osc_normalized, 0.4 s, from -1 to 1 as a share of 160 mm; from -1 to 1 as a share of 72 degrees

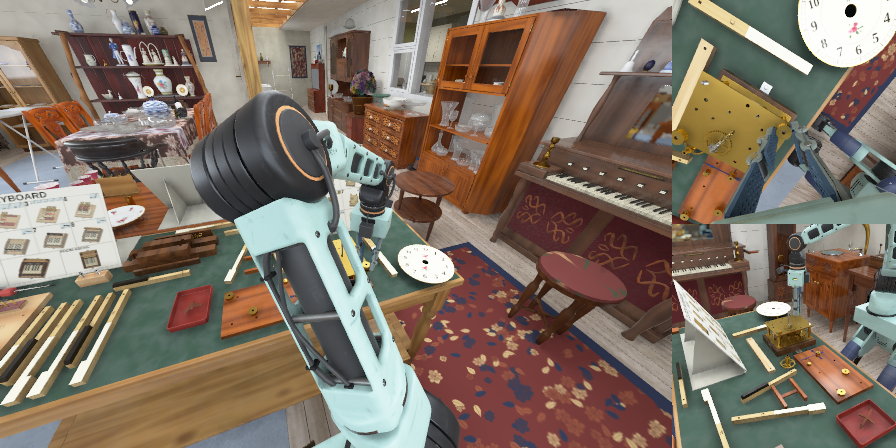R 416 -161 122, 0 0 -100, -72 -70 0, 25. Base. Camera 1 102 603, 76 -30 -58, -37 -93 0

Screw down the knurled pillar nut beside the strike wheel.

[0.000, 0.000, 0.006, 0.002, -0.001, -0.036, 1.00, 0.000, 0.000, 0.000]
